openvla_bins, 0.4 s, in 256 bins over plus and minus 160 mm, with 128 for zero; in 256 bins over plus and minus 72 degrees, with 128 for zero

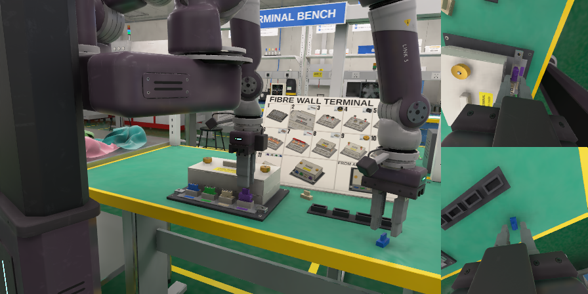R 321 152 596, -2 98 22, 67 17 -72, 26. L 60 79 737, -2 98 21, -47 18 -87, 19. Base. Camera 308, 2 -98 -21

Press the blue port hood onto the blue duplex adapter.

133 114 130 128 128 128 70 95 85 180 128 128 128 51 128 128 128
